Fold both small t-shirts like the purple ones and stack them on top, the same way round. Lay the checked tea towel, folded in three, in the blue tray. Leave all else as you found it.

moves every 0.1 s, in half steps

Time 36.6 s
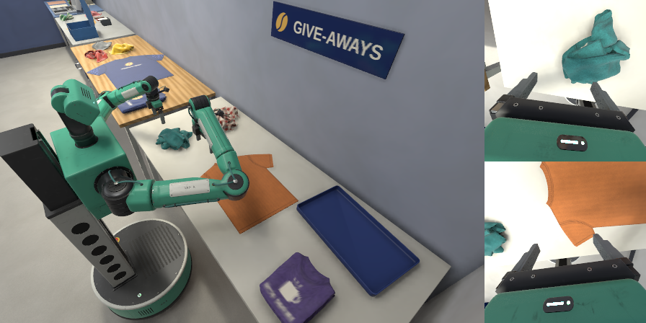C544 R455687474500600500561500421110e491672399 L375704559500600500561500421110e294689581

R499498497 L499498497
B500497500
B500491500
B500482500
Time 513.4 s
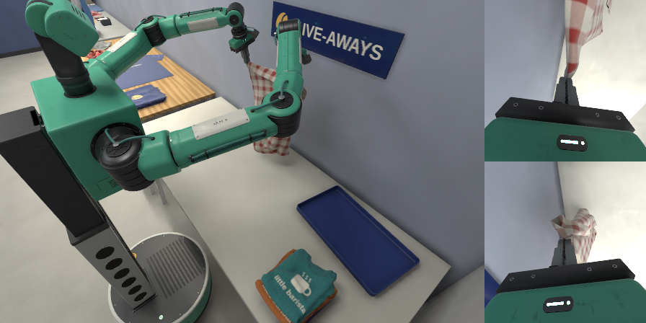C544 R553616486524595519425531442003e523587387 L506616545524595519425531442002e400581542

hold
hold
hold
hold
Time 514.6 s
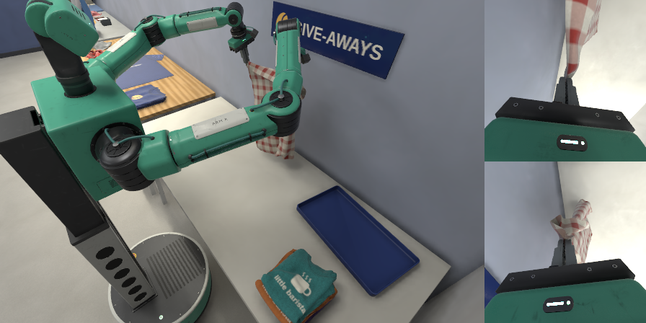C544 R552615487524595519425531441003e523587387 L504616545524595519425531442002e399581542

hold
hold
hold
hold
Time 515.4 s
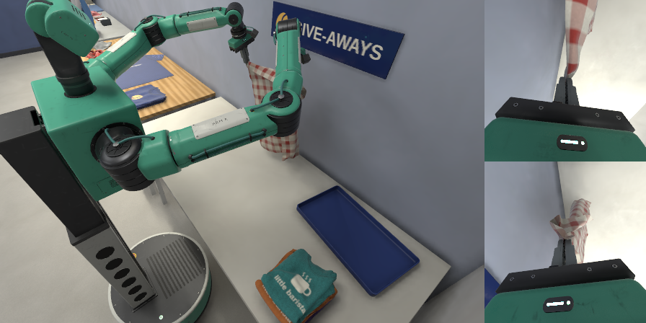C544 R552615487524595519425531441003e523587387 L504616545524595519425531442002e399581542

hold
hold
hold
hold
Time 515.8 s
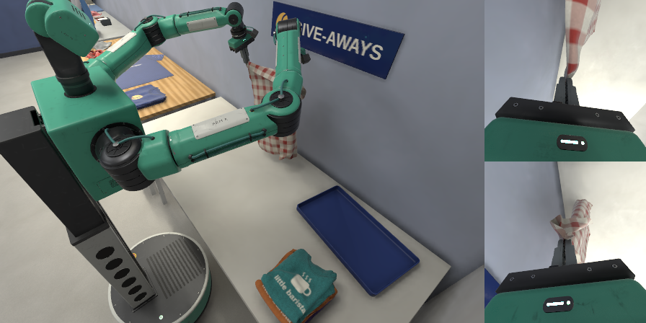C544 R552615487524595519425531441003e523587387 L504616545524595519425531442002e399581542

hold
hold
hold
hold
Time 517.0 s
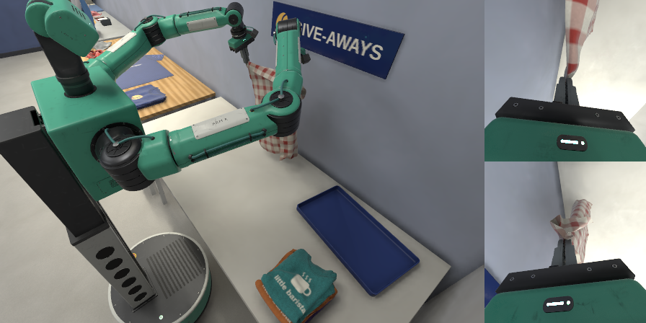C544 R552615487524595519425531441003e523587387 L504616545524595519425531442002e399581542

hold
hold
R502502501 L500498500
R505508503501500498500 L504500505501500498500
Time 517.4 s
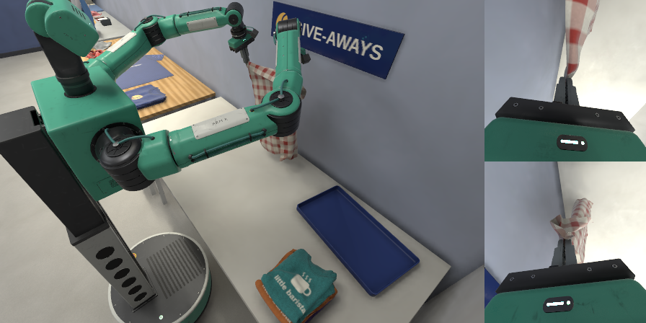C544 R552616487524595519425531441003e523587387 L505616546524595519425531442002e400581542

R509514508 L509500508
R512516510501500498500 L513498509501500498500
R514516511502500497500 L515498510502500497500
R514516511 L515498510
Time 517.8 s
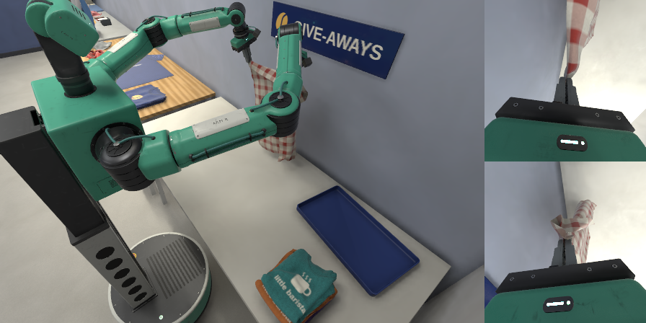C544 R555619489526595520425532442003e523589389 L508616548526595520425532442002e402582541

R514516511502500497500 L515498510502498497500
R516518512 L515498510
R516518512 L515500510502500497500
R515518514502500497500 L517502511
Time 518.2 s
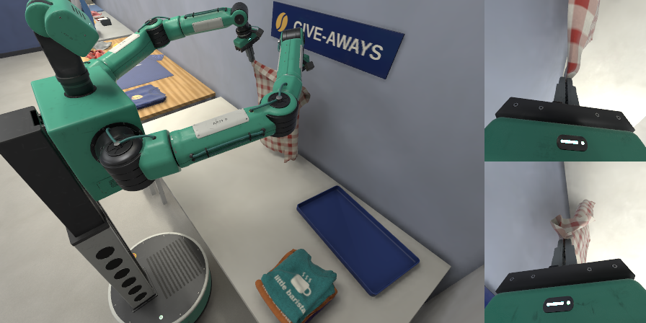C544 R559624492527594520426534442003e522591392 L512616550527594521426534442002e405582539

R513516513 L516502512504500498500
R513516509502498497500 L511500512
R512516508 L512498510502498497500
R512518510502500497500 L514498511
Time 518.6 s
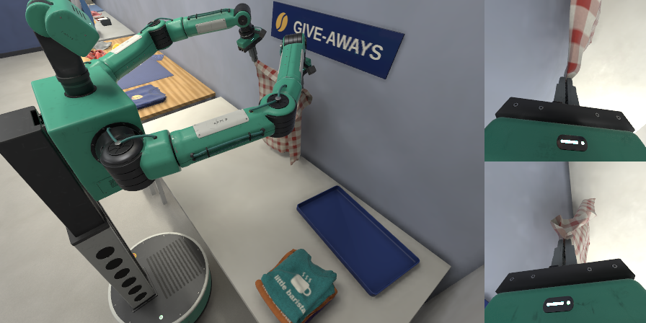C544 R562628495528593522427536442003e522593394 L515617553529593523427536443002e408583537

R513516513 L514498511502500497500
R513516513 L514500511
R513516513502500497500 L516498512
R514516511 L514498511502500497500
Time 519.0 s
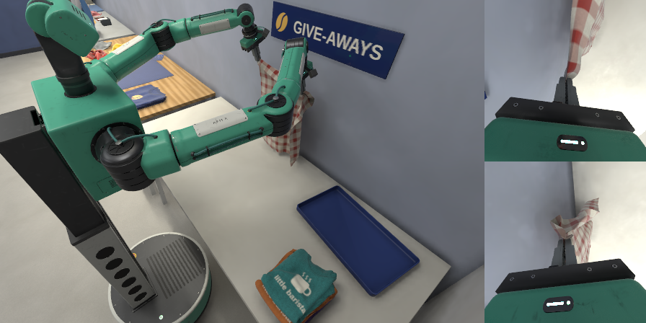C544 R566632499530593523427538443003e520595397 L519617556530593523427538443002e411584535

R511512509 L511498509
R506510506501500498500 L507498507
R502504501 L503498502
hold
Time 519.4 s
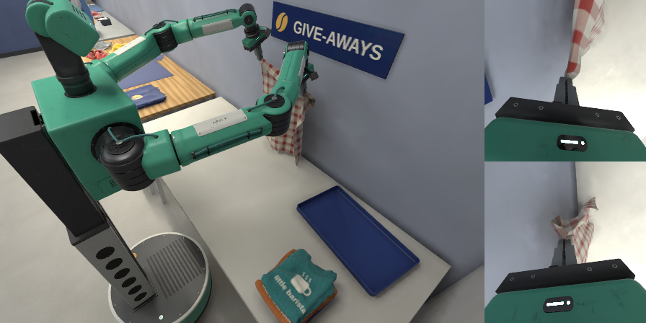C544 R568635501531592523428539443003e520597399 L522617558531592524427539443002e413584533

hold
hold
hold
hold
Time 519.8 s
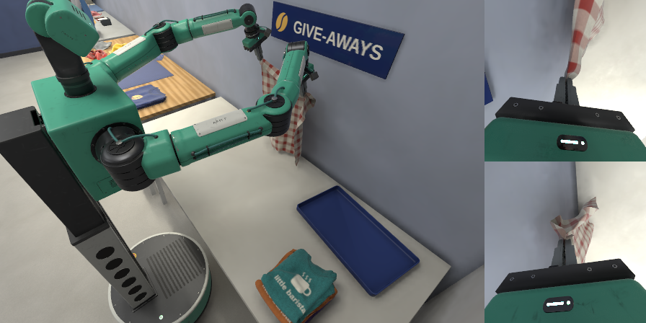C544 R568635500531592524428539443003e520597399 L522617558531592524427539443002e413584533

L494498498
hold
hold
hold
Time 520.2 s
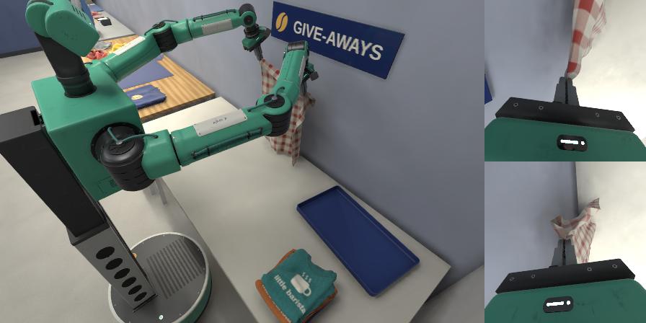C544 R568635500531592524428539443003e520596399 L521617558531592524427539443002e413584534

R493506496 L493506496
R490516494 L490514494e499502502
R484528488499500502500 L484526488499500502500
R477534483 L480534480
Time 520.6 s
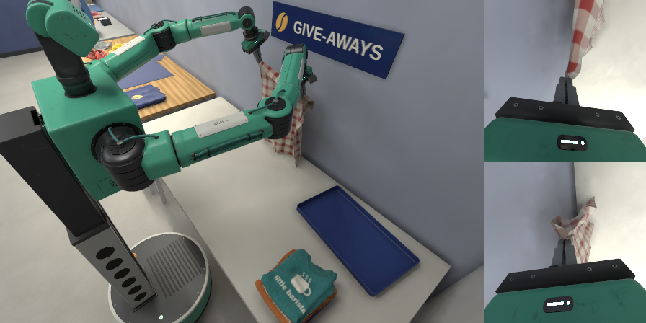C544 R566638499530592523427538443003e521598398 L520620557531592524427539443002e411584535

R471542474498500503500 L471542474498500503500
R467546470498500503500 L465542473
R463546469498500503500 L460542470498498503500
R459548467498500503500 L455546466
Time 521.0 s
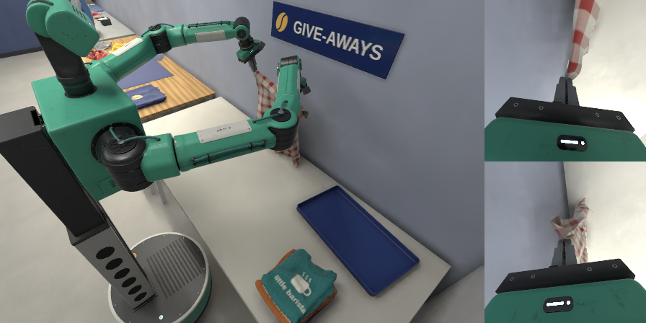C544 R560648494529593522427536442003e524603390 L513630552529593523427537443002e404589541

R457552463 L453548463496500502500
R454554461498500503500 L451550462496500502500
R451554462 L451550462498500503500e475518517
R452550464496500502500 L454550461498500503500e477514514
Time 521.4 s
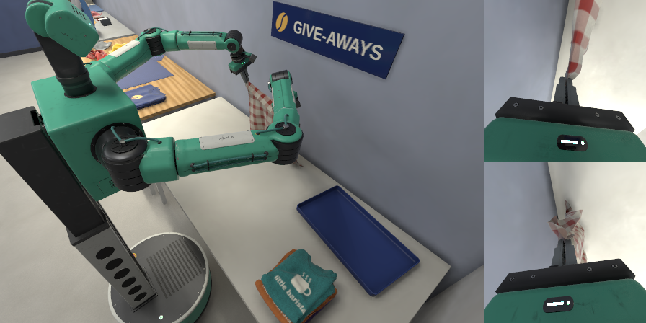C544 R550660486527594521426534442003e526609381 L503641544527594521426534442002e396593546

R454550464496500502500 L455546462498500503500
R458550461498500503500 L454548464498500503500
R458552461498500503500 L456550465496500502500
R454552464498498503500 L454554464496500502500
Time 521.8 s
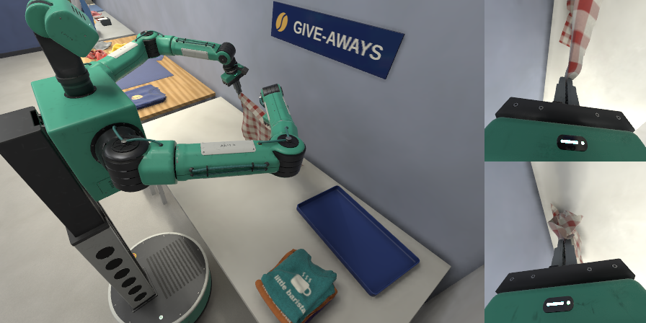C544 R541671479525595519425532442003e527614374 L494652536525595520425532442002e390597550

R453554465498500503500 L451554466498500503500
R455554466498500503500 L449554468498500503500
R454556464496500502500 L452552467498500503500e484520506
R455556462496500502500 L453552465498500503500e484520506
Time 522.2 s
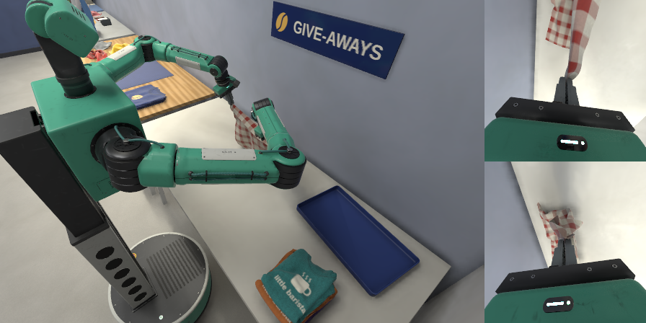C544 R531683472523596518425529441003e527620369 L484664529523596518425530441002e384602552

R457556460498500503500 L456552465498500503500e487524506
R457554460 L457556463e490524505
R454556461498500503500 L456558465498498503500
R457552463 L457554468
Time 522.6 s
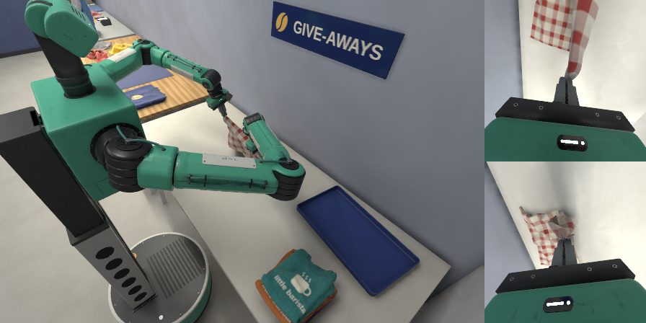C544 R521696463521596517424527440003e527626364 L475677521522596517424527441002e381607553

R459550464496500502500 L458552466498500503500
R457552463 L459552464
R458552466499500502500 L458552466498500503500
R456556465498500503500 L456554465
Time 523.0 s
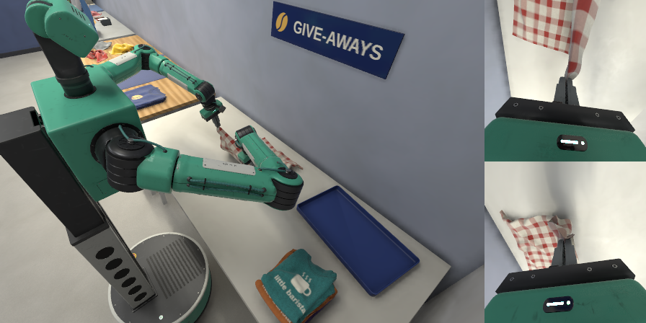C544 R513707456520597515424525440003e525632360 L466689514520597516424525440002e379613554

R453556465e493524493 L454554464496500502500
R453554465499500502500 L454552464
R453550465496500502500 L457548468498500503500
R455546466 L456546469
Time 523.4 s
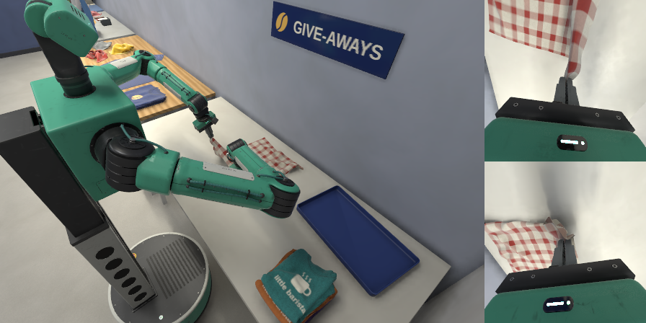C544 R503720449518598513423522440003e523638358 L457700507518597514423523440002e376620554

R463540472499500502500 L461544472499500502500
R470540473499500502500 L465544473499500502500e498524496
R471540474498500503500 L466544471498500503500e503522495
R472536477 L469540471
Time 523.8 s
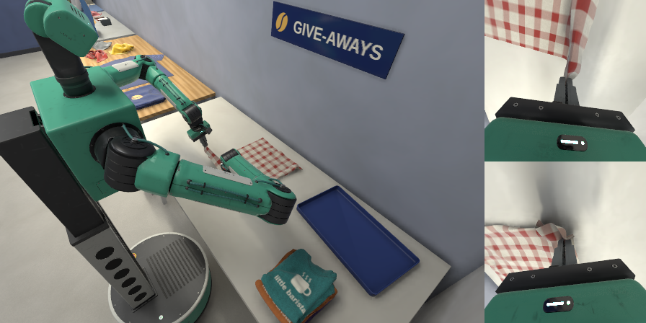C544 R496729443516598512423520440003e521643356 L449710501516598513423521440002e375626553

R474530481 L470538473
R481522485 L468534475499500502500
R488514490499500502500 L467534477
R493506493 L466538476
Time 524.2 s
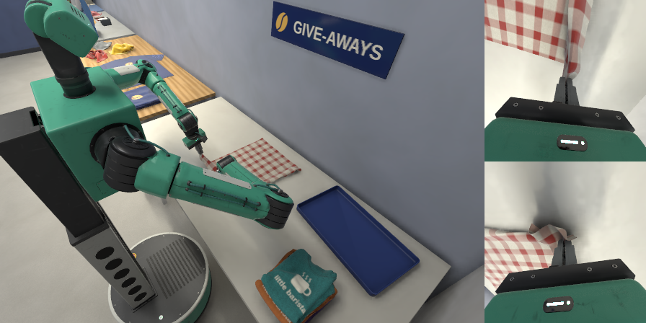C544 R492734440515598512423519440003e520647355 L442719496515598512423519440002e374632552

R495502497499500502500 L467536474499500502500
R494502498 L470532473
R494502498 L470532473
R497500498497500501500 L468532475
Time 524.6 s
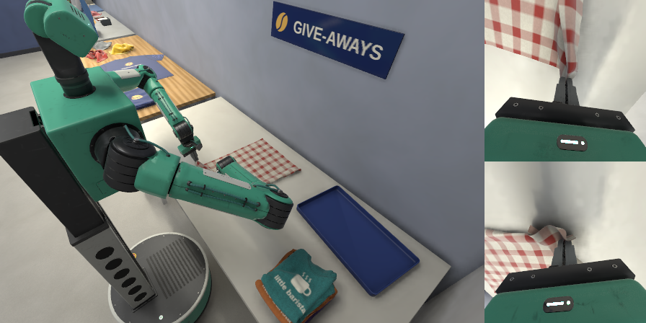C544 R491735440515598511423519439003e520647355 L436726491515598512423519440002e373638550

R497500498 L468532472497500501500e498520492
L470528473
L477520480
L484514485
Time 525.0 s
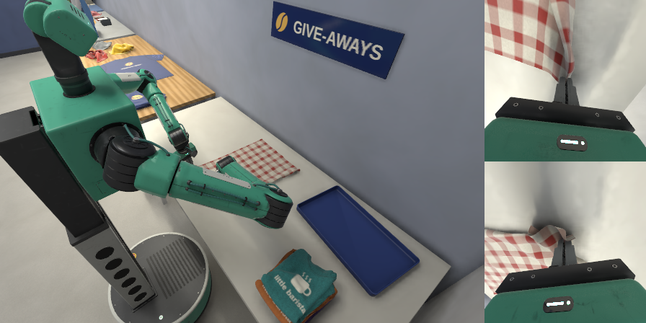C544 R490735440514598510423517439003e520647356 L430733486514598510422518439002e372642549

L489506491
hold
hold
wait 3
R500500500 L500500500
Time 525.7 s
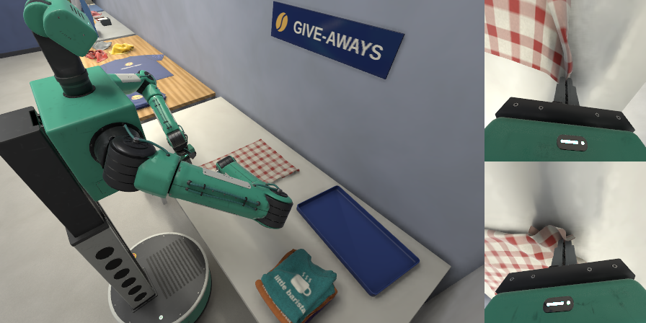C544 R490735440514598510423517439003e520647356 L429733484514598510422518439002e372643548

hold
L500500500
hold
hold
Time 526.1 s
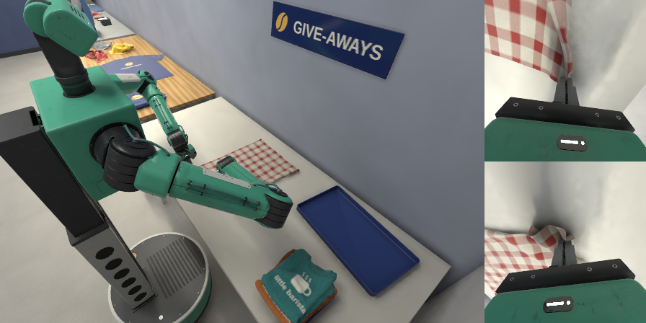C544 R491735440514598510423517439003e520647356 L429734485514598510422518439002e372643548

R499498497500500500533
R498498496
hold
R497498498
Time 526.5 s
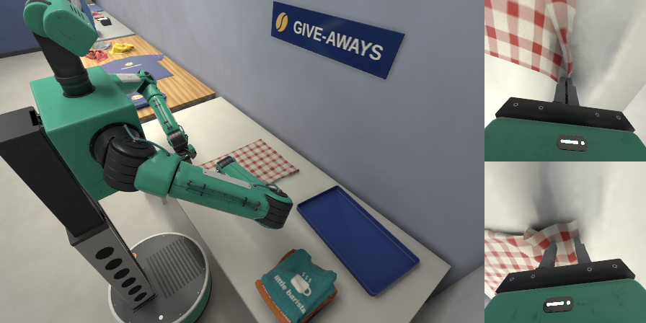C544 R490735439514598510422517439036e520647356 L429734485514598510422518439002e372643548

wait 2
R498498499
hold
R498496499500500500508
R497490498499500502500
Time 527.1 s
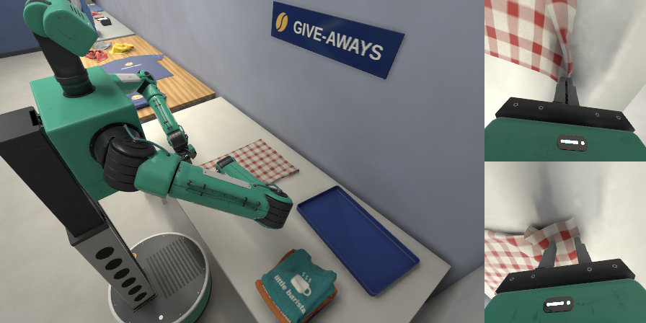C544 R490735439514599510422517439044e520647356 L429734485514598510422518439002e372643548

R496482495
R494474494498500503500
R494468494497500505500
R494466494496500507500
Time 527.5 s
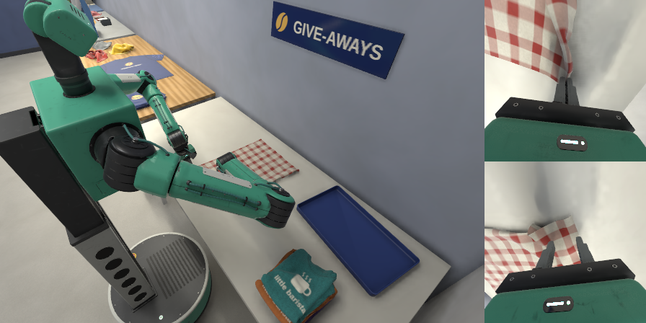C544 R489729438511599508422514439044e521645355 L429734485514598510422518439002e372643548

R495466492493500507500
R497466486492498509500
R497468482490500512500
R497474482491500511500
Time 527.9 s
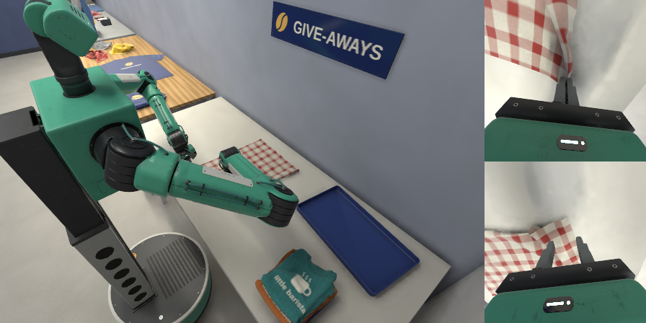C544 R489723435503600502421504438044e522640353 L429734485514598510422518439002e372643548

R499482487495500508500
R498490492497500505500
hold
hold
R499504497500500500496
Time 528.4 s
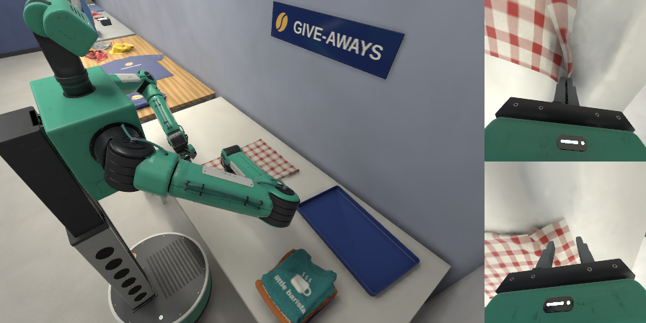C544 R489721434500600500421500438044e523639352 L429734485514598510422518439002e372643548

R502510494
R506516490500500500496
R508520488
R506522487500500500496
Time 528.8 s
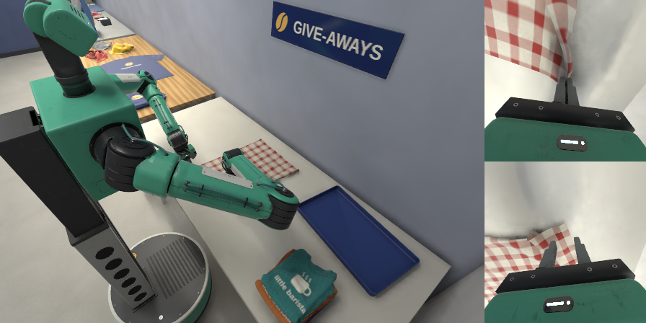C544 R490724432500600500421500438036e522640350 L429734485514598510422518439002e372643548

R505520489
R503518492500500500496
R499520494e500504504
R498520496501500498496
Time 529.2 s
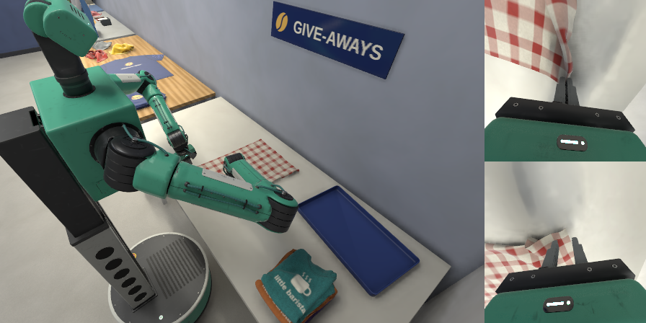C544 R491729431500600499421499438028e522641350 L429734485514598510422518439002e372643548

R498520496 L498498499
R498520496500500500496
R500518496
R501516498500500500496
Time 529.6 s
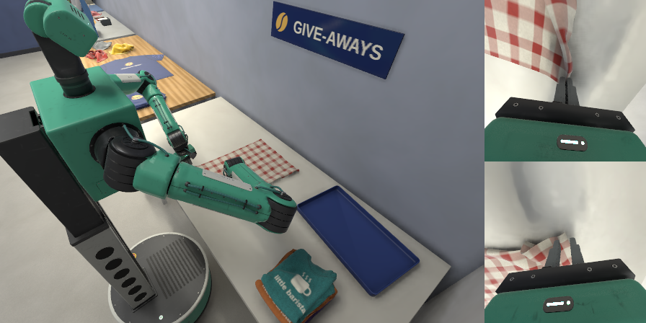C544 R491734430500600500421500438020e521643350 L429734485514598510422518439002e372643548

R499516497
R499516497500500500496
R499514497
R498510499500500500497
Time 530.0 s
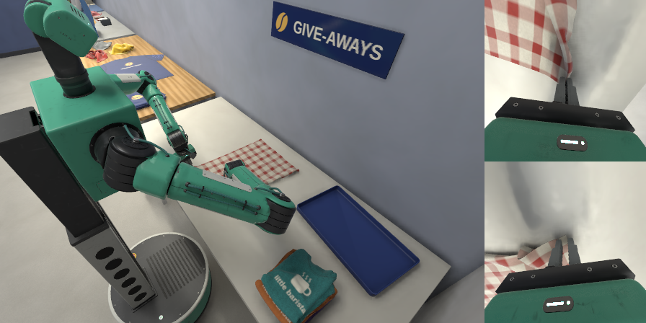C544 R491737430500600500421500438012e520645350 L429734485514598510422518439002e372643548

R498506499
R498504499500500500497
hold
hold
hold
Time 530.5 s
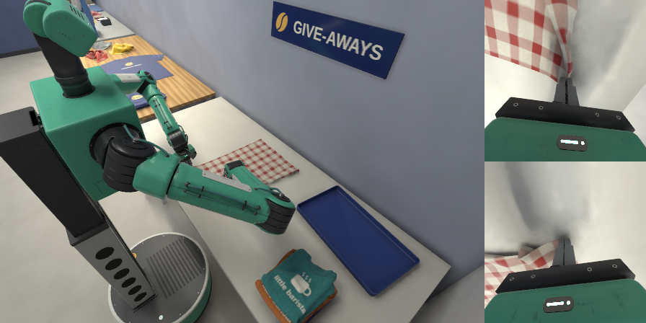C544 R491738430500600500422500438000e520645350 L429734485514598510422518439002e372643548

R494504494
R489504491
R482504484
R478506479
